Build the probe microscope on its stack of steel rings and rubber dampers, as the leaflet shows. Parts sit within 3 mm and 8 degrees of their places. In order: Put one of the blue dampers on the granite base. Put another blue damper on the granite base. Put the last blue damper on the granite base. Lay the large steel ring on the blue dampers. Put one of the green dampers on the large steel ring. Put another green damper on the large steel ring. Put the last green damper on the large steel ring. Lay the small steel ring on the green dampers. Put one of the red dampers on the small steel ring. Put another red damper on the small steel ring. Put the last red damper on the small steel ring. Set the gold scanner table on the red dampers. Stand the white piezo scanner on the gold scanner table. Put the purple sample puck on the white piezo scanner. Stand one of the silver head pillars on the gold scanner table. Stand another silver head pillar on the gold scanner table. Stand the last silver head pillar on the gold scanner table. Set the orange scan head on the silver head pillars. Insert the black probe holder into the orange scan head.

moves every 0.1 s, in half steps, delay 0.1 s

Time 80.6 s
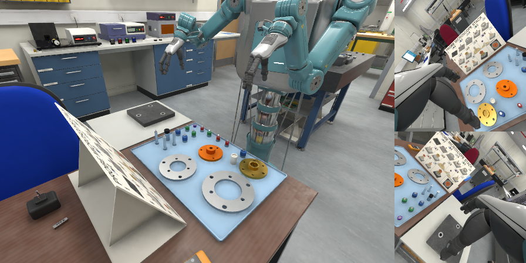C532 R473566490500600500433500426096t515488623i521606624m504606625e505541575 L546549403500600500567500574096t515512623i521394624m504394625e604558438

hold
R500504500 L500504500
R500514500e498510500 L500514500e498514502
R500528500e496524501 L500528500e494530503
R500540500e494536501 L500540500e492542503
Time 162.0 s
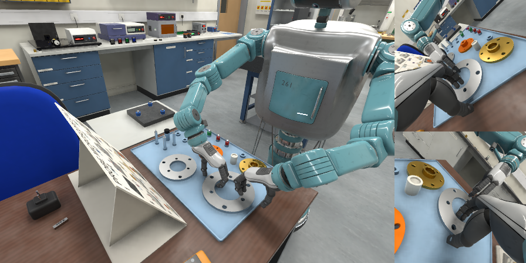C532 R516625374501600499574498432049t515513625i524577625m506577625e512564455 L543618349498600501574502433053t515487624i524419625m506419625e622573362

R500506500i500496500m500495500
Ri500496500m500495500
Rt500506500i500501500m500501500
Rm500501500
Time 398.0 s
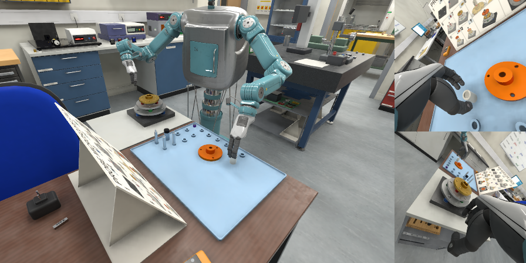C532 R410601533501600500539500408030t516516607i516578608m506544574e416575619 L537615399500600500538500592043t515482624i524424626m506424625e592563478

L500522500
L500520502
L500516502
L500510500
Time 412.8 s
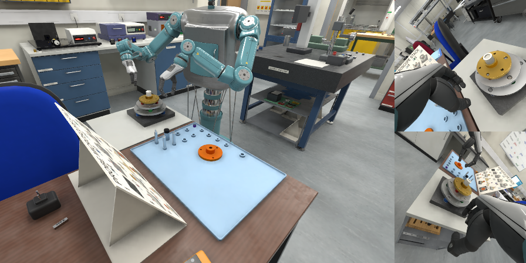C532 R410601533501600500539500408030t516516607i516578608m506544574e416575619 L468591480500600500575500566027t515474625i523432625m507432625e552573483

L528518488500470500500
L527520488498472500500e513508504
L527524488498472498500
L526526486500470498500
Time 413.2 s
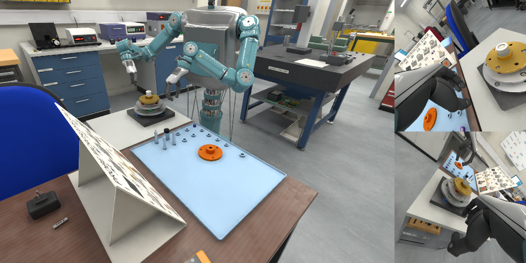C532 R410601533501600500539500408030t516516607i516578608m506544574e416575619 L474595477500600500559500581027t515474625i523432625m507432625e555576485

L525526488500470500500
L523524489500472500500
L523524489500472500500
L522524487500472500500
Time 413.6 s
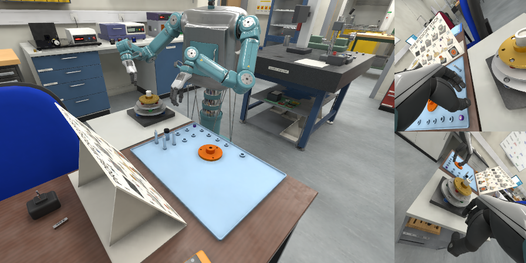C532 R410601533501600500539500408030t516516607i516578608m506544574e416575619 L479600474500600500541500591027t515474625i523432625m507432625e557578487

L524522486500472500500
L527520488500472500500
L527518488500472498500
L525518488500474498500
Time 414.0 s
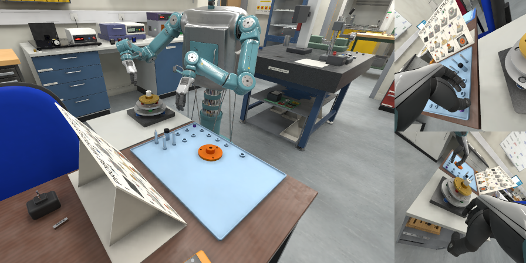C532 R410601533501600500539500408030t516516607i516578608m506544574e416575619 L484605471500600500521500598027t515474625i523432625m507432625e559581490

L525516488500474500500
L525516488500474500500
L523516489498476500500
L521518491498478498500
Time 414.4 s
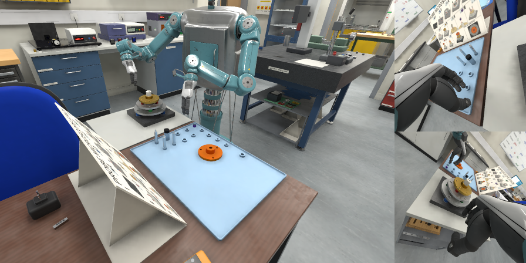C532 R410601533501600500539500408030t516516607i516578608m506544574e416575619 L490608469500600500502500600027t515474625i523432625m507432625e560583492

L521518491500484498500e510502500
L519518491
L517516489
L517518491
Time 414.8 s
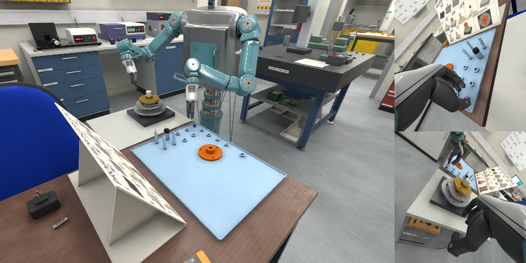C532 R410601533501600500539500408030t516516607i516578608m506544574e416575619 L494612467501600500490500600027t515474625i523432625m507432625e562584493

L515518492
L513518494
L513516494
L511516494
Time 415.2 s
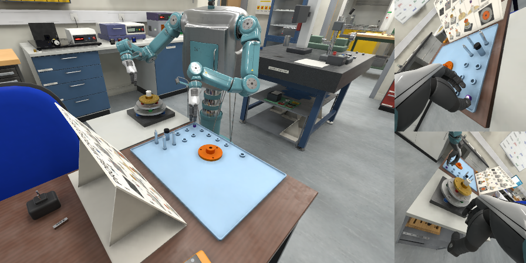C532 R410601533501600500539500408030t516516607i516578608m506544574e416575619 L497616465501600500491500600027t515474625i523432625m507432625e566584493

L509514495
L510514497
hold
hold
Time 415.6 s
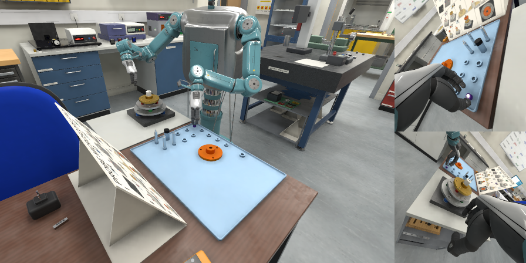C532 R410601533501600500539500408030t516516607i516578608m506544574e416575619 L499619464501600500491500600027t515474625i523432625m507432625e568585494

hold
L498506500
L498514500
L498518500
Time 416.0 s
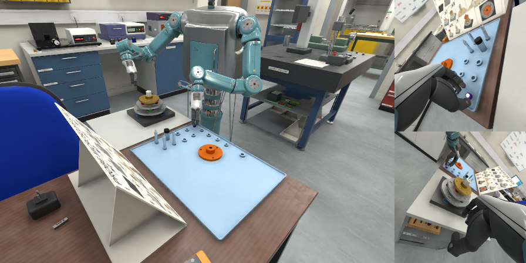C532 R410601533501600500539500408030t516516607i516578608m506544574e416575619 L499620464501600500491500600027t515474625i523432625m507432625e569585494

L500520500
L500518500
L500516502
L500510502
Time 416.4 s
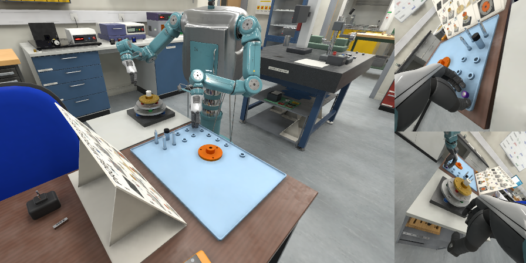C532 R410601533501600500539500408030t516516607i516578608m506544574e416575619 L499624464501600500490500600027t515474624i523432625m507432625e569586495

hold
hold
Lt501498500i500502500m500503500
Lt501496500i500504500m500505500
hold
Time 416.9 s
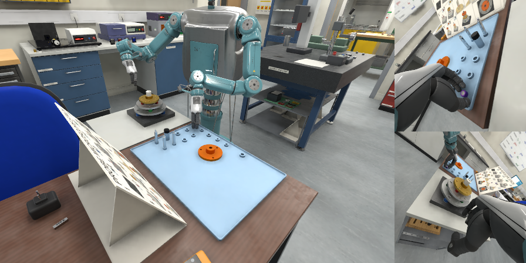C532 R410601533501600500539500408030t516516607i516578608m506544574e416575619 L499625464501600500491500600024t514472624i523433625m507433625e569586495

Lt501496500i500504500m500505500
Lt500496500i500504500m500505500
Li500504500m500505500
Lt500496500i500505500m500505500
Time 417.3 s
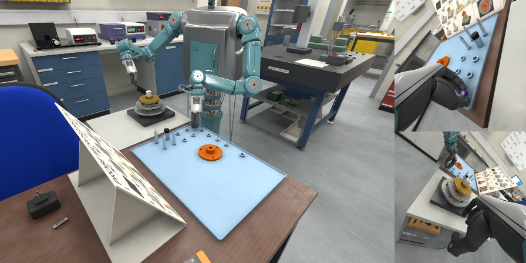C532 R410601533501600500538500408030t516516607i516578608m506544574e416575619 L499625465501600500491500600014t515468624i524438625m507439625e569586496

Lt500496500i500505500m500505500
Lt501500500i500505500m500501500
Lt500498500i500502500m500501500
Lt501492498i500502499m499503498
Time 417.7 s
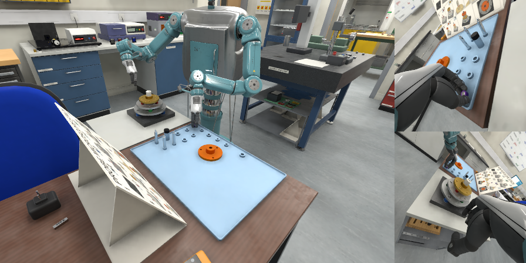C532 R410601533501600500539500408030t516516607i516578608m506544574e416575619 L499625465501600500491500600010t515468625i524442626m507442626e569586496

Lt501486496i499504498m499507497
Lt502482494i499507497m499508496
Li498507497
Li498508497m500508497
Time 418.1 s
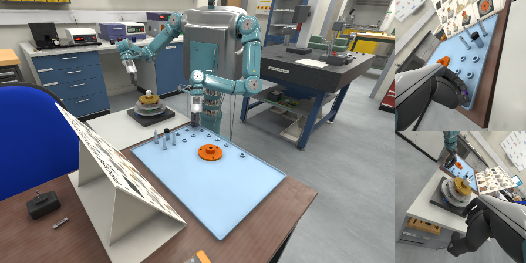C532 R410601533501600500539500408030t516516607i516578608m506544574e416575619 L499625465501600500491500600007t515465624i524442625m506444625e569586496

hold
L500498498t501485495
L500492498
L500488500
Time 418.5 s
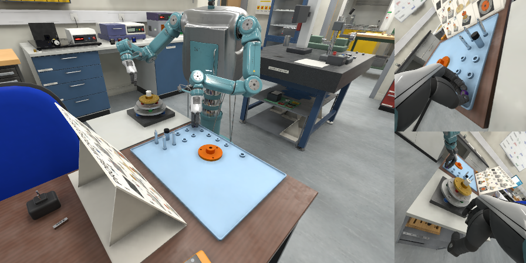C532 R410601533501600500539500408030t516516607i516578608m506544574e416575619 L499625464501600500491500600007t515465624i524442625m507444625e569586496

L500484500
L500480500
L500476500
L500476502
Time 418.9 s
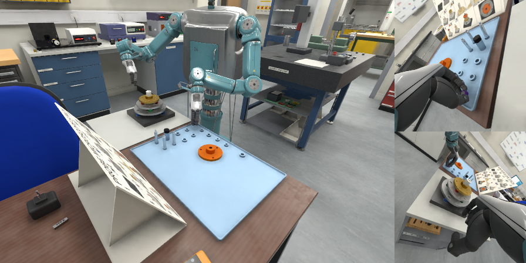C532 R410601533501600500539500408030t516516607i516578608m506544574e416575619 L499621464501600500491500600007t515465624i524442625m507444625e569586495

L498476500e496492488
L496474501
L496472501
L496470503
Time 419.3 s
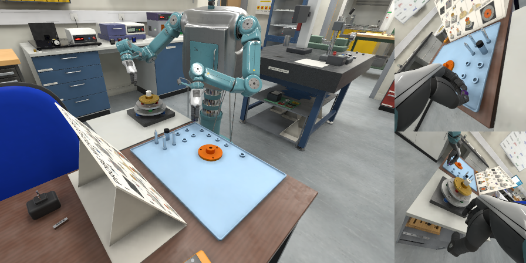C532 R410601533501600500539500408030t516516607i516578608m506544574e416575619 L499615465501600500491500600007t515465624i524442625m507444625e568584493

L494468503500502500500
L492466503500508500500
L492466503500516500500
L490464503500522500500
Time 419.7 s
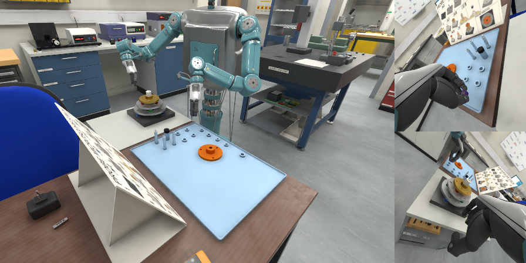C532 R410601533501600500539500408030t516516607i516578608m506544574e416575619 L498609465501600500494500600007t515465624i524442625m507444625e566583491

L490462503500524500500
L489462506500524500500
L487460506500524500500
L483460507502526500500e497480478
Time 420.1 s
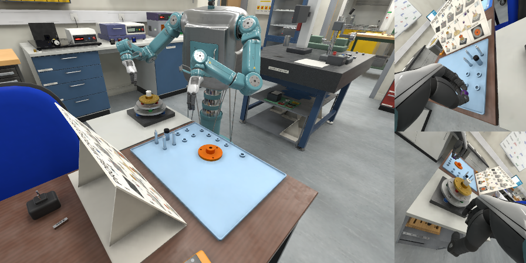C532 R410601533501600500539500408030t516516607i516578608m506544574e416575619 L495601466501600499512501599007t515465624i524442625m507444625e566580488

L481460509502528500500
L479460511500528500500
L475462512500526500500
L470466515500528502500
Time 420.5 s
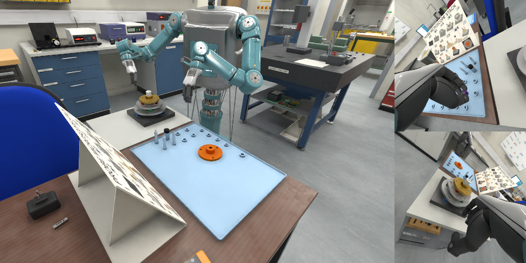C532 R410601533501600500539500408030t516516607i516578608m506544574e416575619 L491592468501600500531500595007t515465624i524442625m507444625e565576484

L464472517500528502500
L461484520500530500500
L457496521500530500500
L455500521500528500500
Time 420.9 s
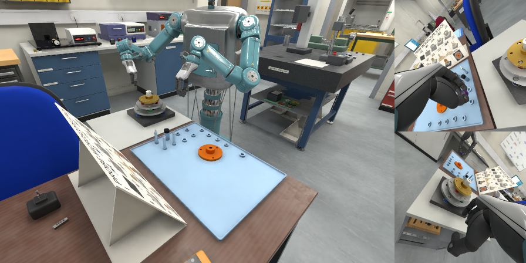C532 R410601533501600500539500408030t516516607i516578608m506544574e416575619 L484588472501600499550500586007t515465624i524442625m507444625e560574482

L455500523502528500500
L455498521500530502500
L455498521500530502500
L457500521500528500500
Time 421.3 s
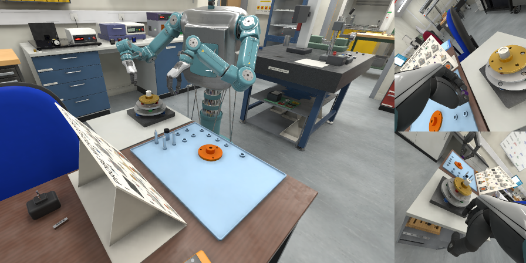C532 R410601533501600500539500408030t516516607i516578608m506544574e416575619 L474587476500600500567500574007t515465624i524442625m507444625e555573482

L457500523500528500500
L457500523500528502500
L459500520500528502500e479488497
L459500520500528500500
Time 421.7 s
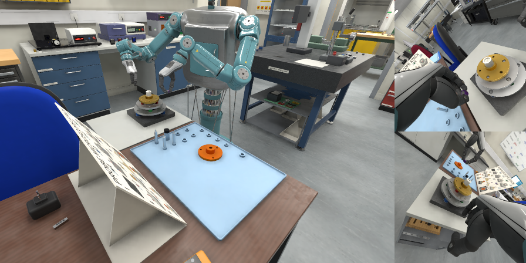C532 R410601533501600500539500408030t516516607i516578608m506544574e416575619 L465587481500600500581500559007t515465624i524442625m507444625e550571483

L459500520500528500500
L459502520500526502500t500485495
L460500518500526502500
L462502518500524500500
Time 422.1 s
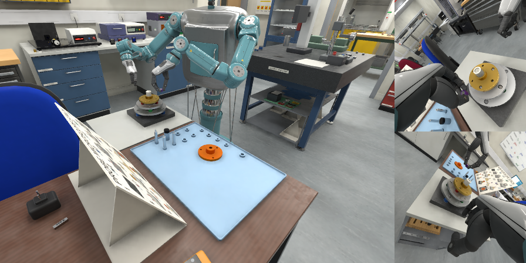C532 R410601533501600500538500408030t516516607i516578608m506544574e416575619 L456588485500600499591500541007t515465624i524442625m507444625e544569482

L464500517500524500500
L466500517502522502500
L468500515502520502500
L468504515500512500500
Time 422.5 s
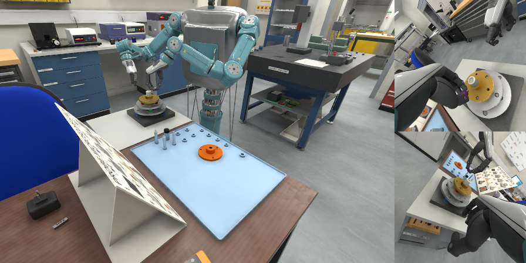C532 R410601533501600500539500408030t516516607i516578608m506544574e416575619 L449588489500600500597500526007t515465624i524442625m507444626e539567483

L470506515
L472508514
L475508512
L477508511
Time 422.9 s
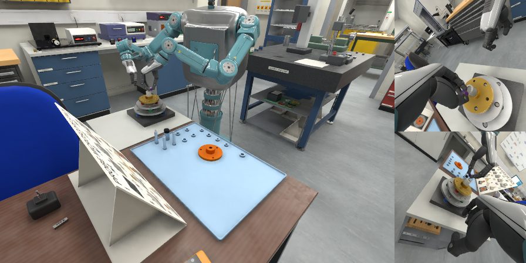C532 R410601533501600500539500408030t516516607i516578608m506544574e416575619 L442589492500600500598500522007t515465624i524442625m507444626e534566486

L479506509
L487504506
hold
hold
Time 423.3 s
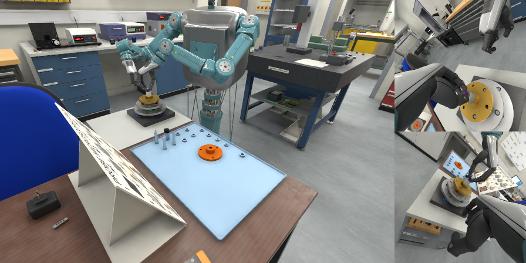C532 R410601533501600500539500408030t516516607i516578608m506544574e416575619 L439590493500600500598500522007t515465624i524442625m507444626e530565488

hold
L502502498
hold
L502502498
L502502500
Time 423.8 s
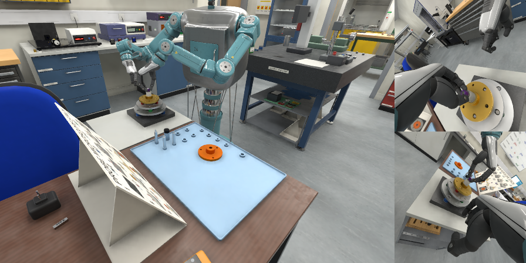C532 R410601533501600500539500408030t516516607i516578608m506544574e416575619 L439591493500600500598500522007t515465624i524442625m507444626e531566488

hold
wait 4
L500502500
L498502500
hold
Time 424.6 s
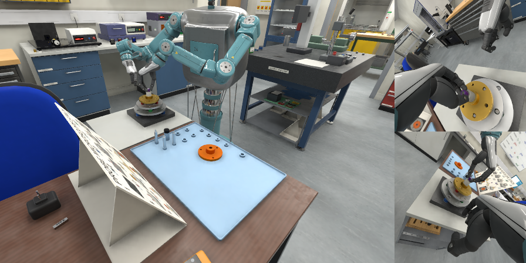C532 R410601533501600500539500408030t516516607i516578608m506544574e416575619 L439591493500600500598500522007t515465624i524442625m507444626e531566488

L500502500
L502504500
L500506498
L500506498
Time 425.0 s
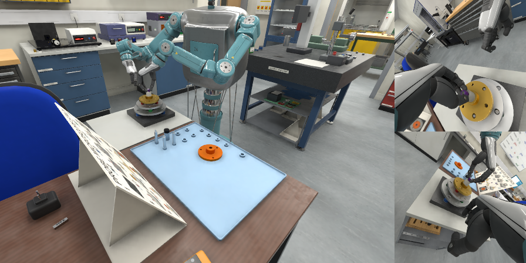C532 R410601533501600500539500408030t516516607i516578608m506544574e416575619 L439591493500600500598500522007t515465624i524442625m507444625e531566488

hold
L502508500
hold
L500500500500500500500
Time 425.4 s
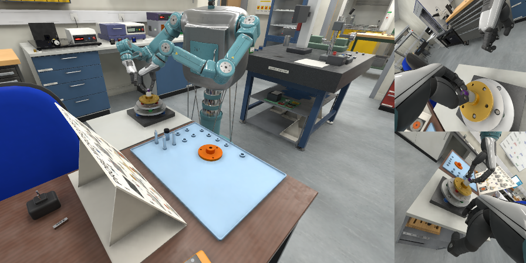C532 R410601533501600500539500408030t516516607i516578608m506544574e416575619 L439591493500600500598501522007t515465624i524443625m507444625e531566488

hold
hold
hold
hold
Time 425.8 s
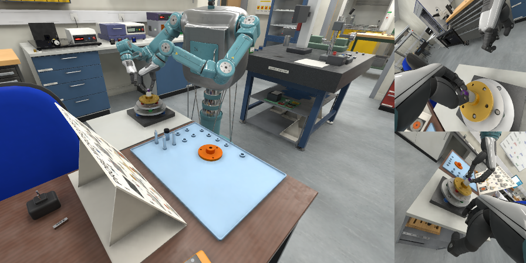C532 R410601533501600500539500408030t516516607i516578608m506544574e416575619 L439591493499600500598501522007t515465624i524443625m507444625e531566488

hold
hold
hold
L502502500
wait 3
L500504500
hold
L500506500
hold
hold
L500508500
hold
L500500500500500500500
hold
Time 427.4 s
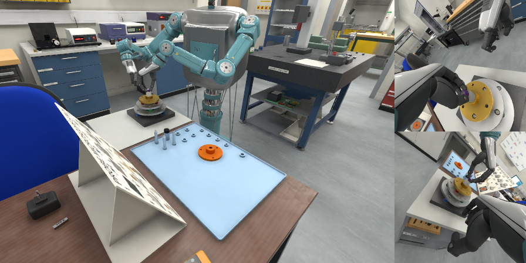C532 R410601533501600500539500408030t516516607i516578608m506544574e416575619 L439591493499600500598501522007t515465624i524443625m507444625e531566488

hold
hold
hold
hold
L500500502500500498500
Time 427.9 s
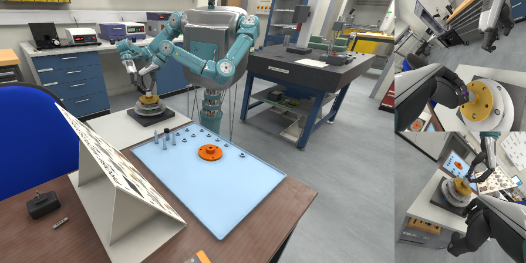C532 R410601533501600500539500408030t516516607i516578608m506544574e416575619 L439591493499600500598501522007t515465624i524443625m507444625e531566488

Lt500487496i499507498m499506497
Lt500489496i499506498m500505497
Lt500491497i499505498
L500502502t500492498m500504498
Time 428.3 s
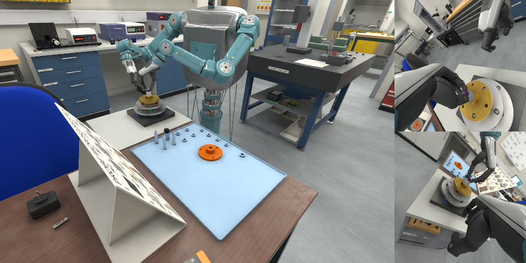C532 R410601533501600500539500408030t516516607i516578608m506544574e416575619 L439591493500600499598500522007t514465624i524443625m506444625e531566488

Li499504499
Lt500492498
Lm500503499
Lt501493498
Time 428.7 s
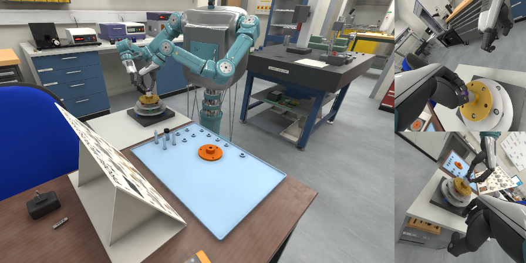C532 R410601533501600500539500408030t516516607i516578608m506544574e416575619 L439591494500600499598500522008t514466624i524443625m506444625e531566488

hold
hold
Lt500496499i499502499m500502499
Lt499500500i500499500m499500500
Lt500501500m500499500
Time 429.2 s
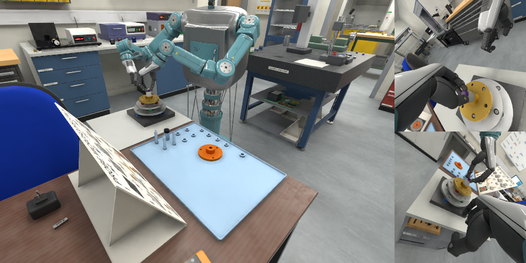C532 R410601533501600500539500408030t516516607i516578608m506544574e416575619 L439591494500600499598500522008t514466624i524443625m507443625e531566488

Lt500501500i500498500m500498500
Lt500502500i500497500m501497500
Lt500503500i500496500m500496500
Lt501508499i500489500m500489500
